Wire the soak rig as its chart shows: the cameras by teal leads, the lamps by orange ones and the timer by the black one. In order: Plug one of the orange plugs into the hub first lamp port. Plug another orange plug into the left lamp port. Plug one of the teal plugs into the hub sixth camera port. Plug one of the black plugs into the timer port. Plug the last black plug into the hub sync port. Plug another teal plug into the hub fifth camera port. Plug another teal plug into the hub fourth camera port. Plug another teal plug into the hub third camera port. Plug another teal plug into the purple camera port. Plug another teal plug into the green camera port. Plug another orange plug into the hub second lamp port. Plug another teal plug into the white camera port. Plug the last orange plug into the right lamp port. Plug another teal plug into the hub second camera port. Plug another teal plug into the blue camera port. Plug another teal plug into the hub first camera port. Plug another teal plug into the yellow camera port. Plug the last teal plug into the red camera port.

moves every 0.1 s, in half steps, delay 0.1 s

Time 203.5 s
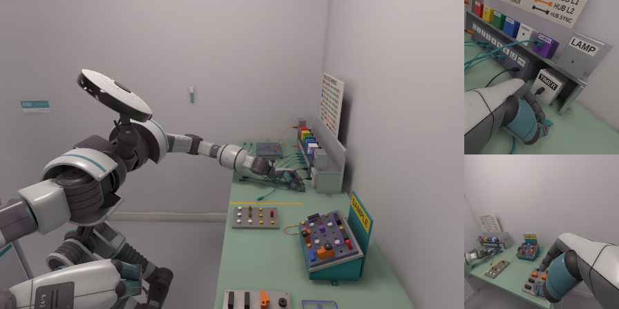C524 R450603332504571570599487508013t522534653i523581655m508554593e320607319 L586702569558556441431496428000t523456652i525428654m509445579e433657632

hold
Lt500489497
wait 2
L489498509
L479492521
L466484538
L457474545t501493498i501508498m500499499
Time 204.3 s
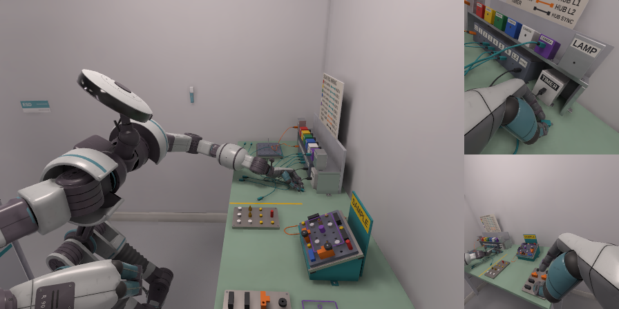C524 R450604332504571570599487508013t522534653i523581655m508554593e320607319 L584701570558556441431496428000t522456652i525427654m509445579e431655633

L456452541501500502500t501494499i501506498
L463428527501498502500t500496500i500504499
L464408516504496502500t501495499i501505498m500500501
L460402509507494505500t501493498i501506498
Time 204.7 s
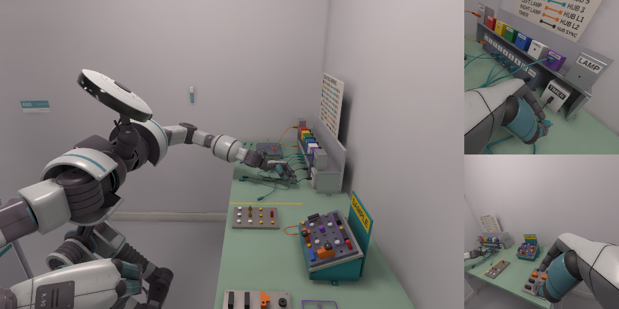C524 R450603332504571570599487508013t522534653i523581655m508554593e320607319 L575692578559556442432496427000t521456653i525427654m509444578e425639640

L454396503511492506500t501492497i501508497
L452396500512490508500t501491497i501509497
L449398500514484509500t501490497i501511497e489372502
L449400502515478511500t502488496i502512496e483394499
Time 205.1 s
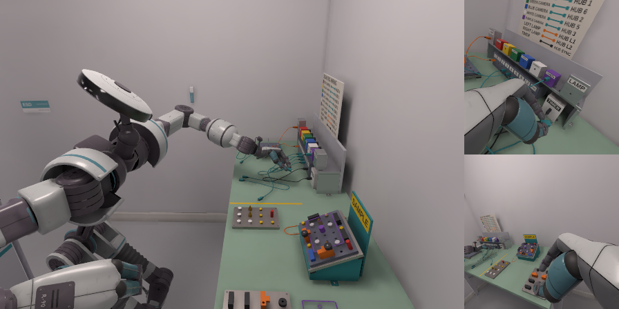C524 R450603332504571570599487508013t522534653i523581655m508554593e320607319 L567672580560561449436498423000t521456653i524428654m509444579e422612644

L453406520515474511500e480416496
L462420542513470512500e483426493
L481436570509468508500m500500499e485430492
L497462593505470503500
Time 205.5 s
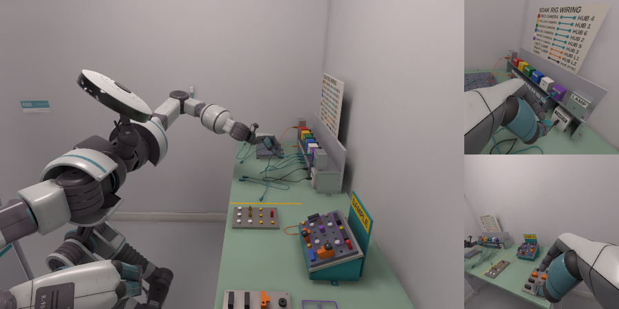C524 R450603332504571570599487508013t522534653i523581655m508554593e320607319 L557654584563570466451502413000t521456652i525428654m509444579e418593643

L510484606502476499500
L519492609499480496500t502490497i501509497
L524500609498482494500t502491498i501508498
L527504607496482493500t502493498i501507498e494496500
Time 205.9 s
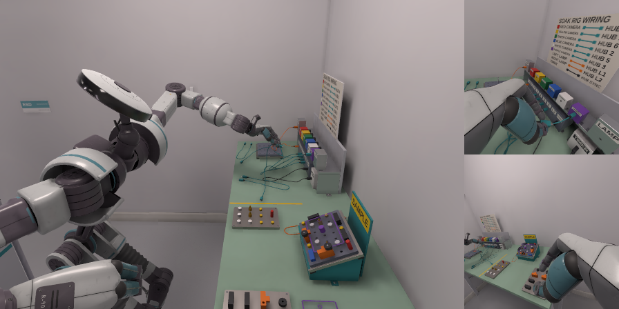C524 R450604332504571570599487508013t522534653i523581655m508554593e320607319 L558649604568570479467503406000t521456652i525428654m509444578e414583642

L529508605496484493500t502491498i501508498e498504501
L533512604496484493500t502490497i501510497e505518503
L537514603496484490500t502488496i501512496
L540520600496486490500i502512496
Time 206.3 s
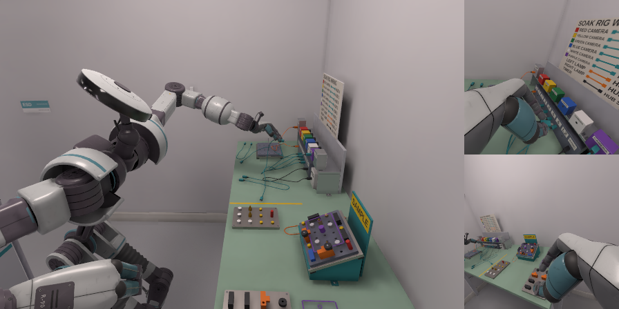C524 R450603332504571570599487508013t522534653i523581655m508554593e320607319 L564649626574566484477502403000t521456653i524428655m509444578e414584642

L546522598496486490500t502487496i502513496
L552524593496486490500
L561530585499486490500
L567532577499488490500
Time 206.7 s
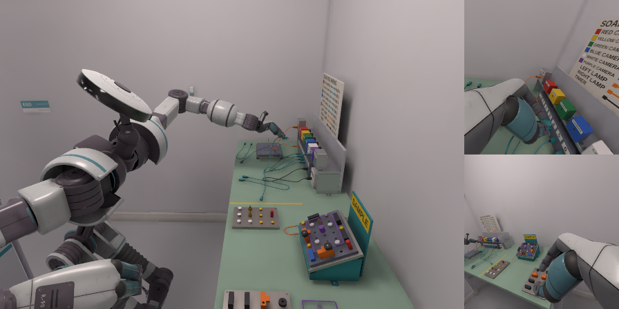C524 R450603332504571570599487508013t522534653i523581655m508554593e320607319 L573653646579561489487500401000t521456652i524428655m509444578e417596644

L565534555499488493500
L556528536499490493500
L543522515
L531514505
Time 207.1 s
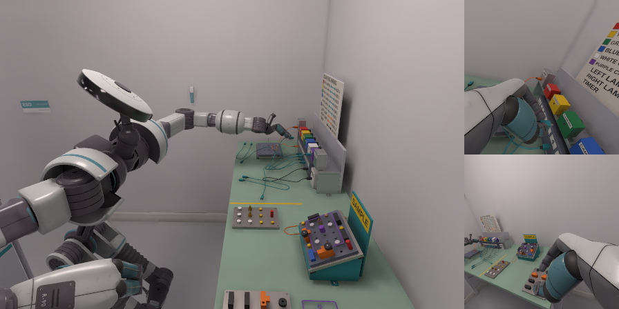C524 R450603332504571570599487508013t522534653i523581655m508554593e320607319 L586660659582557494493499400000t521456653i524428655m509444578e425623643

L517506498502498499500
Lt502489497i502510496
Lt502494499i501506498
Lt502495499i501505498m500500501
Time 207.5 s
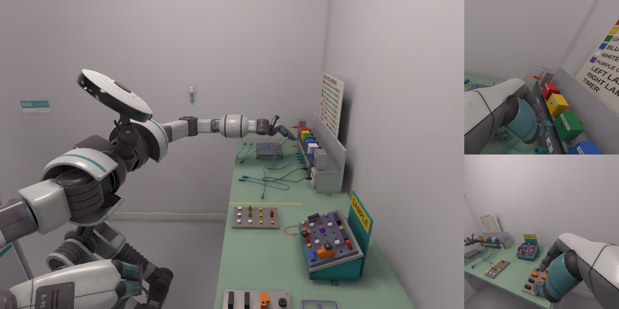C524 R450604332504571570599487508013t522534653i523581655m508554593e320607319 L590662660582556495495500400000t521456653i524428655m509444578e429631641

hold
hold
hold
hold
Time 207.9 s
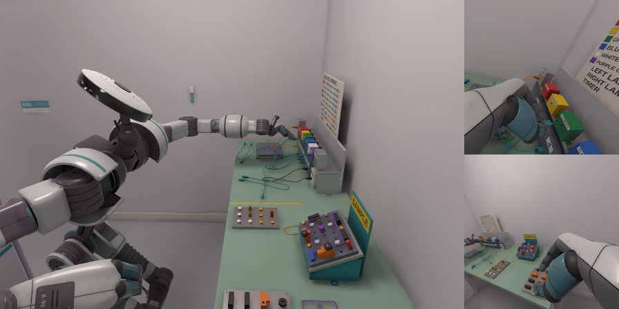C524 R450603332504571570599487508013t522534653i523581655m508554593e320607319 L590662660583556496495500400000t522457653i524428654m509444579e429631641

hold
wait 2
L511502498500494500500
L522504494499490498500
L529506491499488498500t500493498
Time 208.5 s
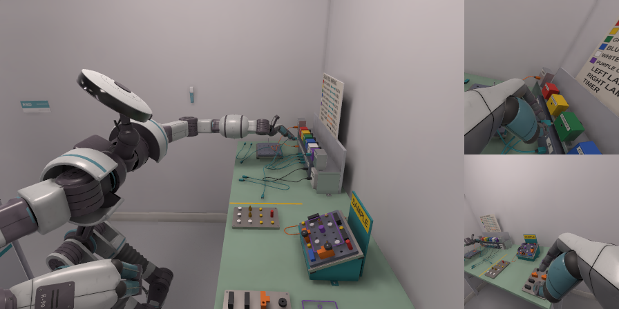C524 R450603332504571570599487508013t522534653i523581655m508554593e320607319 L590661660583556497496500400000t522457653i524428654m509444579e430633640

L530504495502488499500t500494498
L527502495502492499500t500493498
L520502496500494500500t501494499
L511500498
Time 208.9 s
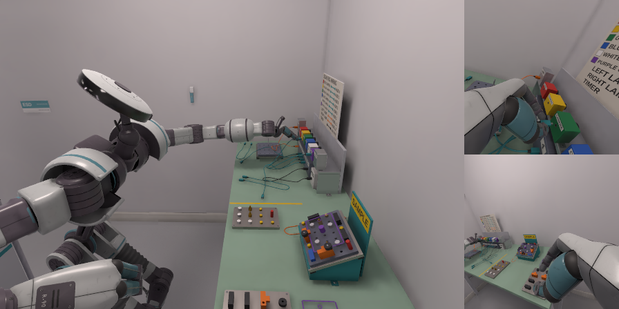C524 R450604332504571570599487508013t522534653i523581655m508554593e320607319 L596662658583556502503499400000t521457653i524428654m509444579e438643635

hold
Lt501494498
hold
hold
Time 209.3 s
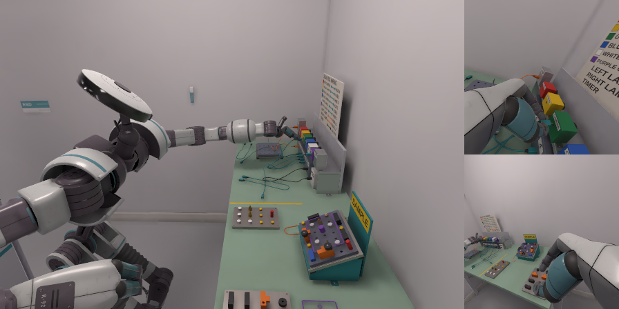C524 R450604332504571570599487508013t522534653i523581655m508554593e320607319 L598662658583556503504499400000t521457653i524428654m509444579e440645634

hold
hold
L500502500
L503504500501502502500
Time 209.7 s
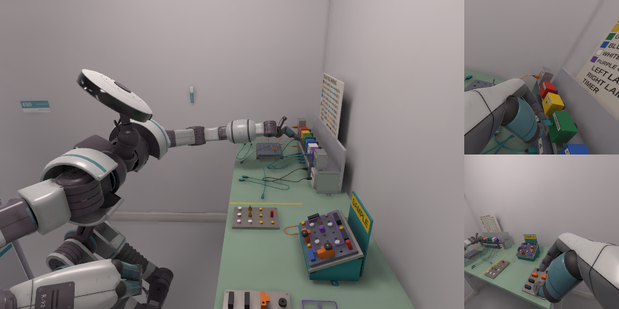C524 R450603332504571570599487508013t522534653i523581655m508554593e320607319 L598662658583556503505499400000t521457653i524428654m509444579e440645634

L505506503
L507506505
L505506503
L506504500
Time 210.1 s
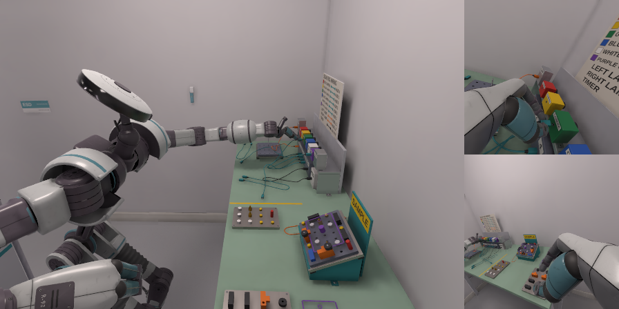C524 R450603332504571570599487508013t522534653i523581655m508554593e320607319 L599664659583556503504500400000t521457653i524428654m509444579e440645633

L506500500
L507500499
Lt502492498i501507498
Lt502491498i501508498
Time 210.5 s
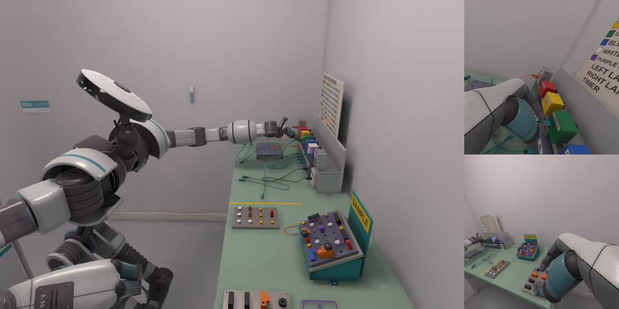C524 R449603332504571570599487508013t522534653i523581655m508554593e320607319 L599664659583556503504500400000t520456653i524428654m509444579e441646633

Lt502489497i501510497
Lt503488497i502511497
Lt503487496i502513496
hold
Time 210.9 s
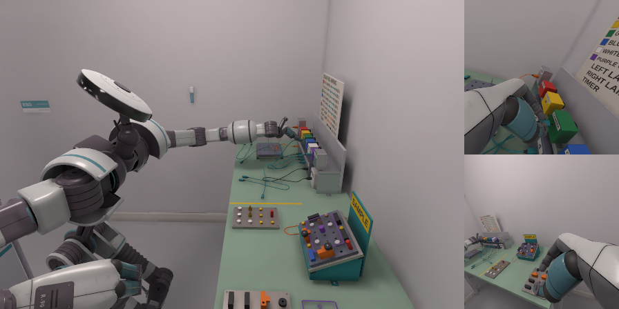C524 R449603332504571570599487508013t522534653i523581655m508554593e320607319 L599664659583556503504500400000t520455653i524428654m509444579e441646633

hold
L500500500
L496498498
L494498500
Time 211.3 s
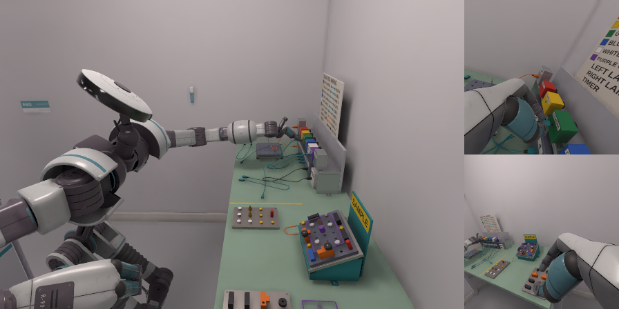C524 R450603332504571570599487508013t522534653i523581655m508554593e320607319 L599664659583556503504500400000t520456653i524428654m509444579e441646633

L493496498t502492498i501508498m500500499
Lt503495499i501504499
Lm500501500
Li501505498m500500501
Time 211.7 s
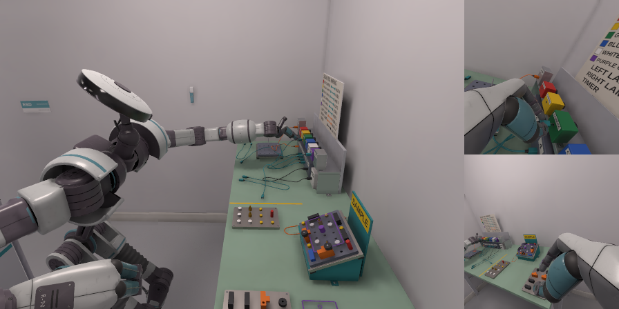C524 R450603332504571570599487508013t522534653i523581655m508554593e320607319 L598663658583556503504500400000t521456653i524428655m509444578e440645634

Lt501494498
hold
hold
hold
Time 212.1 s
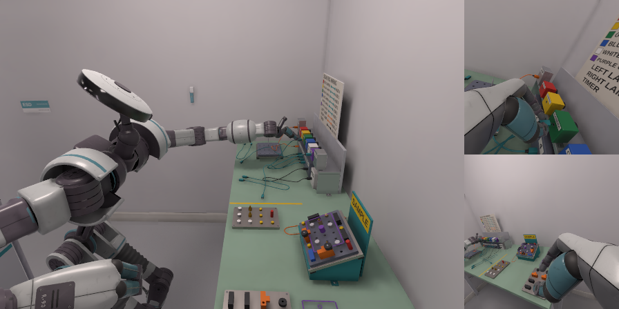C524 R450603332504571570599487508013t522534653i523581655m508554593e320607319 L598663659583556503504500400000t521456653i524428654m509444579e440645634

L500498497498502501500
L503496497498504501500
L504498499
L504502502
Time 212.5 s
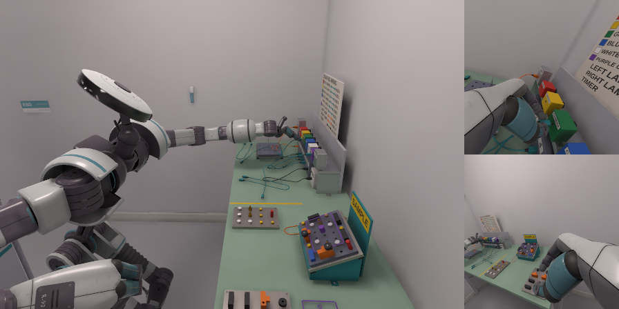C524 R450603332504571570599487508013t522534653i523581655m508554593e320607319 L598663658582557501502499400000t521456653i524428654m509444579e440645634

L504504502
L505502503
L506502500
hold
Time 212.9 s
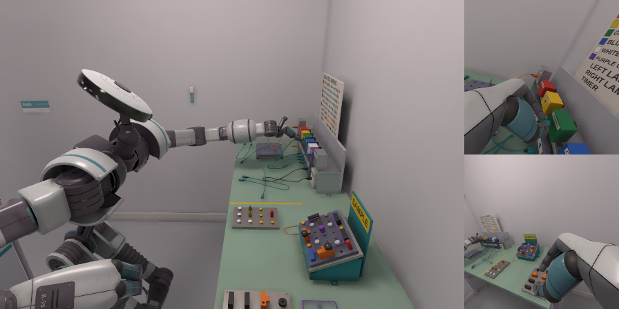C524 R450603332504571570599487508013t522534653i523581655m508554593e320607319 L599663659582557501502499400000t521456653i524428654m509444579e441645633

hold
L503500500t502493498i501507498
Lt501494499i500506499
Lt502493498i501507498
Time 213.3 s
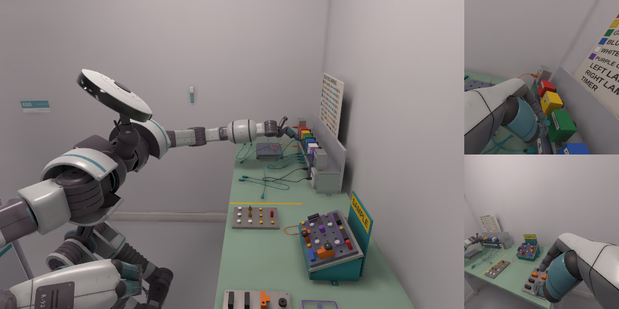C524 R450603332504571570599487508013t522534653i523581655m508554593e320607319 L599663659582557501502499400000t521456653i524428654m509444579e441646633

L503502500t501491498i501509497m500500499
Lt502490497i502510496
Lt502489497i502511497
Lt503487496i502511496
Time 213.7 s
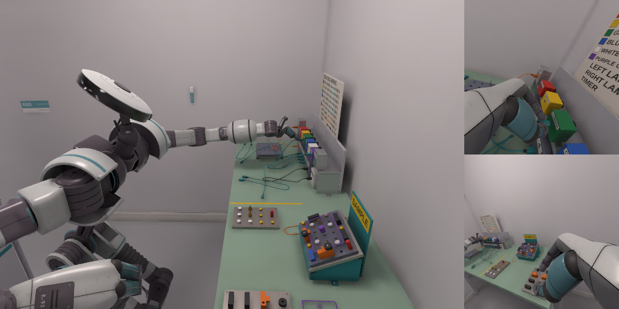C524 R450603332504571570599487508013t522534653i523581655m508554593e320607319 L600663659582557501502499400000t520456653i524429654m509444579e441646633

Li502512496
hold
L503502500t503482494i502516494
L506504500t504479493i503519493
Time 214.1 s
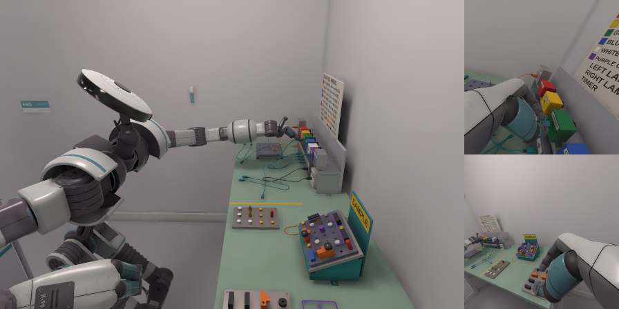C524 R450603332504571570599487508013t522534653i523581655m508554593e320607319 L600663659582557501502499400000t520456653i525429654m509444578e441646633

L508506501
L510506499t505479493
L507504499t502485494i502514494
L505500496t500506502i498493502m500501507
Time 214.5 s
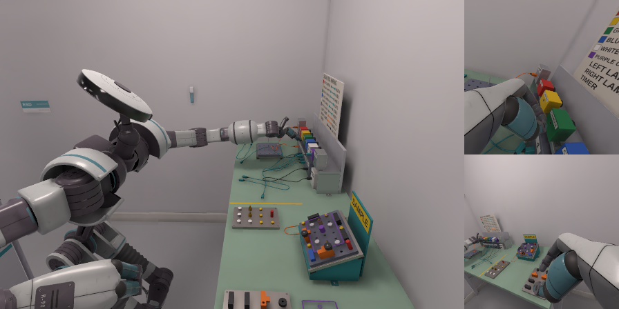C524 R450604332504571570599487508013t522534653i523581655m508554593e320607319 L601664658582557501502499400000t521449651i526435653m509444578e443647632

L502500496t500503502i499496502m500501515
L502502499t501501502i500498502
L503504503t501498501i500501501m500500508
L504502505t500496500i500503500
